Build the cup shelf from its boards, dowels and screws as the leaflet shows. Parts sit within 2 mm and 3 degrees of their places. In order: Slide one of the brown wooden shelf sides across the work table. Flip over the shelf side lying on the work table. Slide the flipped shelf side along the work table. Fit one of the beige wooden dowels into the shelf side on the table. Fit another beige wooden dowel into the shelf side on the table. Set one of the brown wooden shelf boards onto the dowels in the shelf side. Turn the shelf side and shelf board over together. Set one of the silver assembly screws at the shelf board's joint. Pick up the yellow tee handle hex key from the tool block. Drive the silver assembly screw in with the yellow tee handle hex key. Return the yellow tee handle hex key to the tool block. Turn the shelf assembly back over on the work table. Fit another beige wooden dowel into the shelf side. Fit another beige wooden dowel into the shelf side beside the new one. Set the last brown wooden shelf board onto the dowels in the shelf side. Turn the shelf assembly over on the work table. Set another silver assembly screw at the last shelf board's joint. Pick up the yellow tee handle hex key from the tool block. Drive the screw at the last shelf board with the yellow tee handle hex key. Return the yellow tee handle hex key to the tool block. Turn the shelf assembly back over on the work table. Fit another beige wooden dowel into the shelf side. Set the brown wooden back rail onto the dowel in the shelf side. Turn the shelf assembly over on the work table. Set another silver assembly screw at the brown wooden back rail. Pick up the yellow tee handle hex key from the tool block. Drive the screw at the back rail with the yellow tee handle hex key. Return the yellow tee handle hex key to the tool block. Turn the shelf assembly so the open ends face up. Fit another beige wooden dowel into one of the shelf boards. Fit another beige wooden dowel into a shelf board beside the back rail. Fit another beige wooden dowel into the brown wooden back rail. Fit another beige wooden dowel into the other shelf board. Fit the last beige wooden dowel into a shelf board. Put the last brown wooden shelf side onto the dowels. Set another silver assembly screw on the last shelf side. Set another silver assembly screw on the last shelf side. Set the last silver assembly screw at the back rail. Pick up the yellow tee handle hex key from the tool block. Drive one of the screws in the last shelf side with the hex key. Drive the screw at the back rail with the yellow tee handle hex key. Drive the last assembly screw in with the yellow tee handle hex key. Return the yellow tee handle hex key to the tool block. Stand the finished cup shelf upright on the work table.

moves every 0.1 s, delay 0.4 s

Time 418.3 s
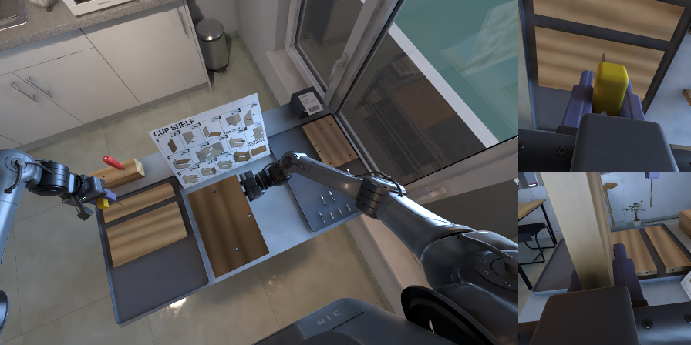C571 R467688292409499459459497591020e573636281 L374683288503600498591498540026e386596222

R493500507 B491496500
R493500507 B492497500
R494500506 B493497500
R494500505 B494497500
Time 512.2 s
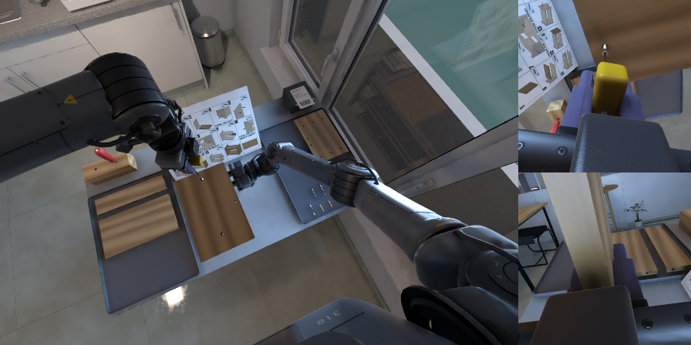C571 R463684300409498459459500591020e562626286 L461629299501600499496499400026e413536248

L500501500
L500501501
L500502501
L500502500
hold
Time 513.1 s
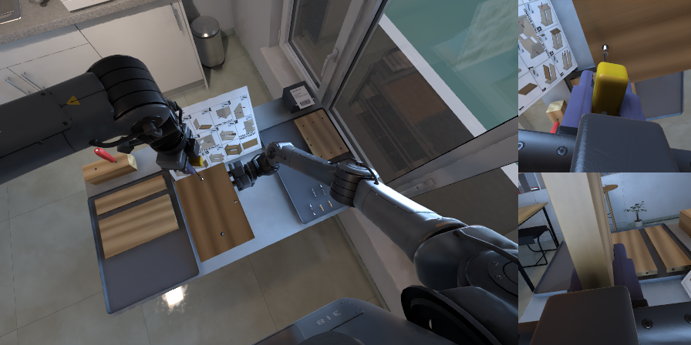C571 R463684300409498459459500591020e562626286 L461630299501600499496499400026e413537249

L500500500
hold
hold
hold
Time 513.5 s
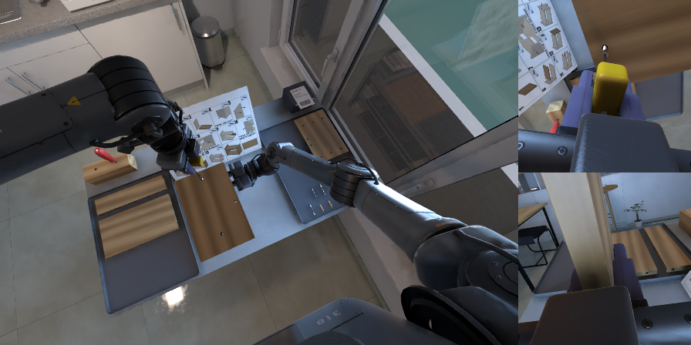C571 R463684300409498459459500591020e562626286 L461630299501600499496499400026e413537249

hold
L500499500
L500498501499500500500
L500498501e505495501
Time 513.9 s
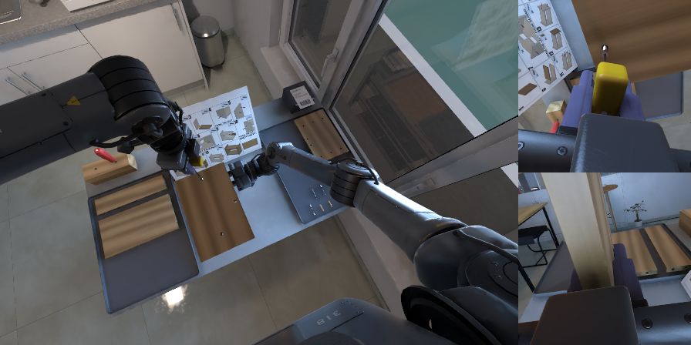C571 R463684300409498459459500591020e562626286 L461630299501600499496499400026e413537249

L500498501499500500500
L500498501499500500500
hold
L499499500
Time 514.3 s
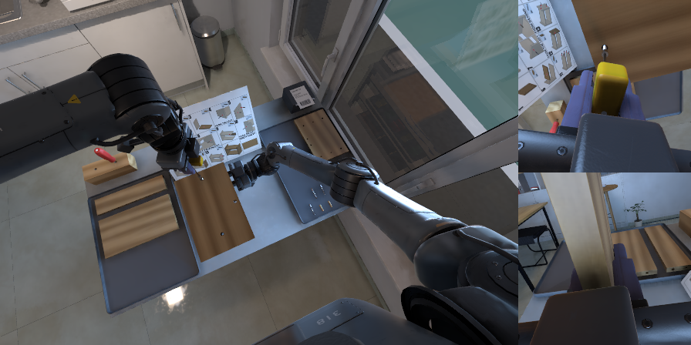C571 R463684300409498459459500591020e562626286 L461630299501600498496498400026e413537249

hold
hold
hold
hold
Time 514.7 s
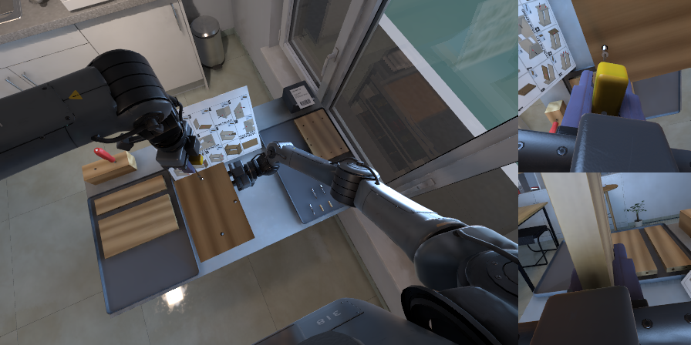C571 R463684300409498459459500591020e563627286 L461629300501600497495497400026e415535249

hold
hold
hold
hold
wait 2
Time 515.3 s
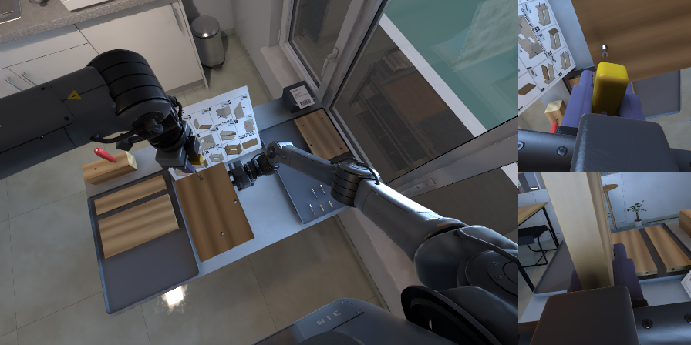C571 R463684300409498459459500591020e563627286 L461629300501600497495497400026e415535249

hold
L500500501
hold
hold
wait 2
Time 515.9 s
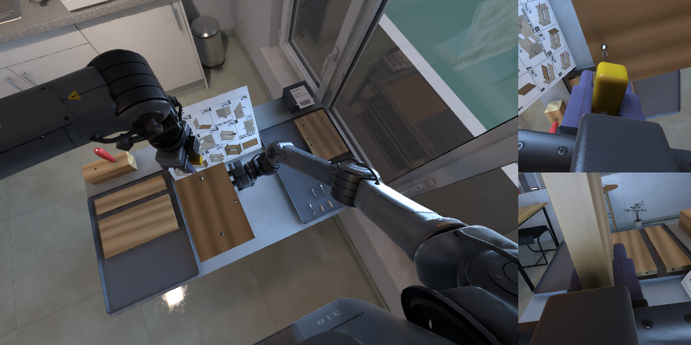C571 R463684300409498459459500591020e563627286 L461629300501600497495497400026e415535249

hold
hold
hold
hold
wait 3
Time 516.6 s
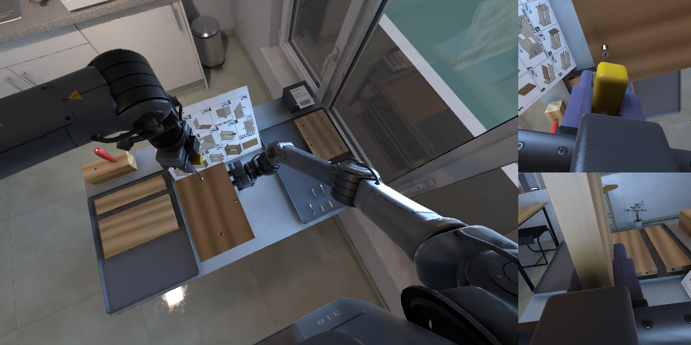C571 R463684300409498459459500591020e563627286 L461629300501600497495497400026e415535249

hold
hold
hold
hold
hold
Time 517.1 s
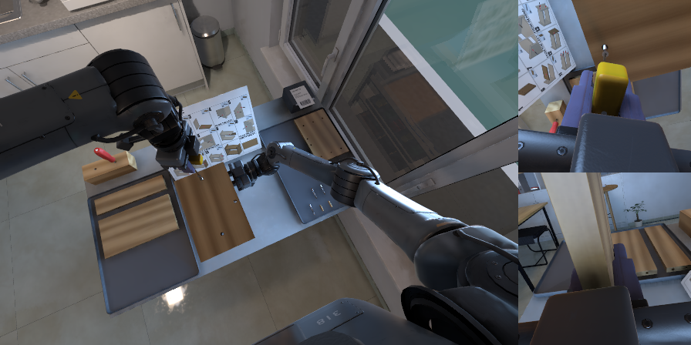C571 R463684300409498459459500591020e563627286 L461629300501600497495497400026e415535249

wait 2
L499500500
L499501500
L500502499
L500502500
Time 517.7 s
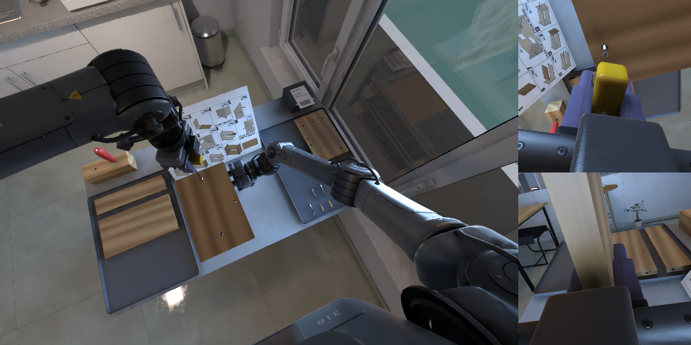C571 R463684300409498459459500591020e563627286 L461629300501600497495497400026e415535249

L499502500
L499502500
L500503500
hold
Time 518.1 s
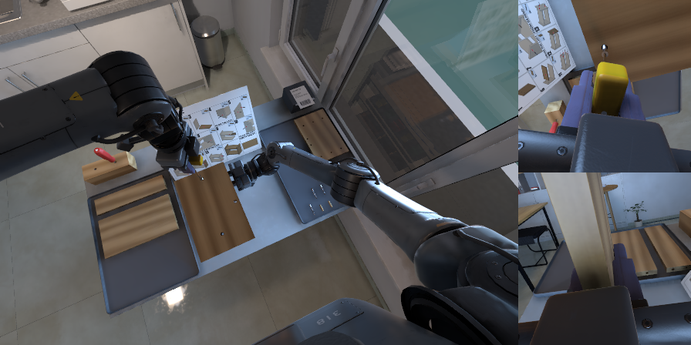C571 R463684300409498459459500591020e563627286 L461630300501600497495497400026e415536249

L500500500
hold
L500500500
hold
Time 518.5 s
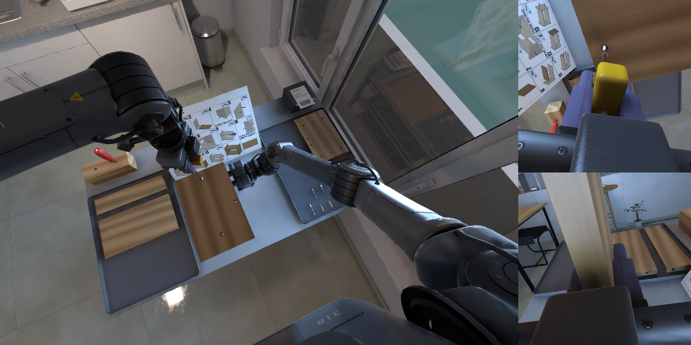C571 R463684300409498459459500591020e563627286 L461630300501600497496497400026e414536249

hold
hold
hold
hold
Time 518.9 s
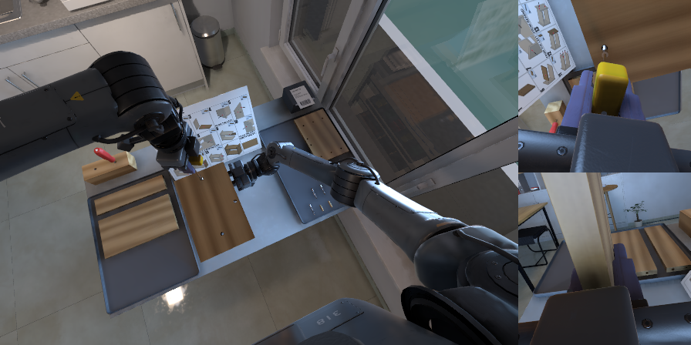C571 R463684300409498459459500591020e563627286 L461630300501600497495497400026e415536249

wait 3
L500501500
hold
hold
L500502500500502500500
L500502500500505500500
L500502500500507500500
L500501500500508500500
L500501500500508500500
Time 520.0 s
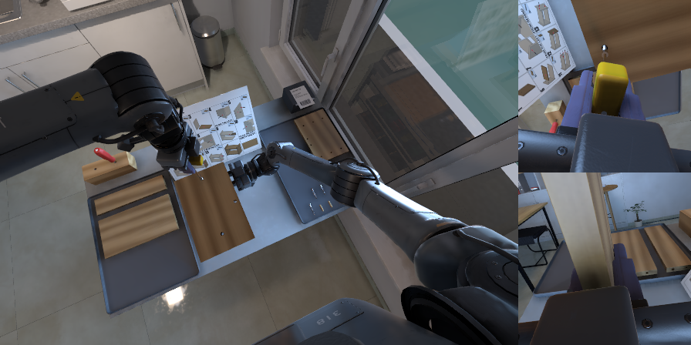C571 R463684300409498459459500591020e563627286 L461630300501600497495497400026e415536249

L500502500500508500500
L500502500500508500500
L499502500500508500500
L499501500500508500500
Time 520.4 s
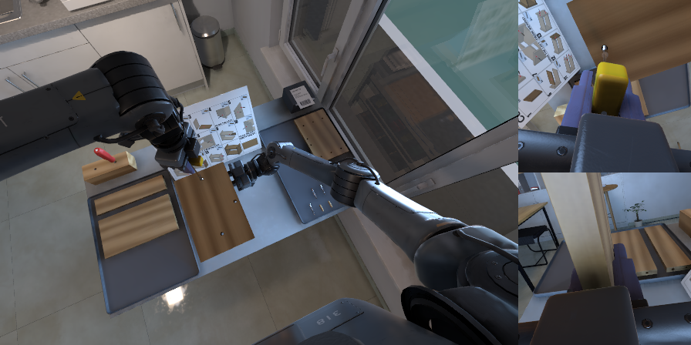C571 R463684300409498459459500591020e563627286 L461630300500600497484497401026e415535249

L499501500500508500500
L499501499501508500500
L499501499501508500500
L499499501499497500500
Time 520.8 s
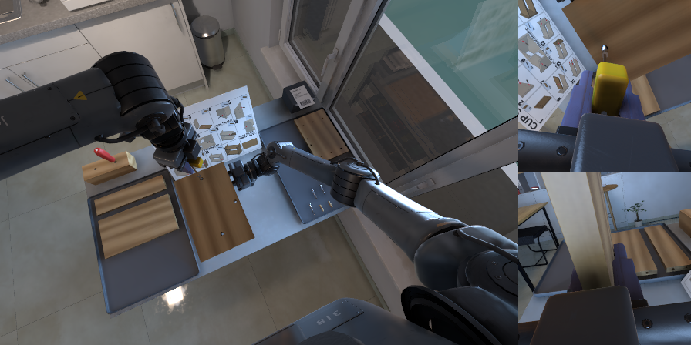C571 R463684300409498459459500591020e563627286 L461630300500600497472497404026e416535249

hold
L500499501
hold
hold
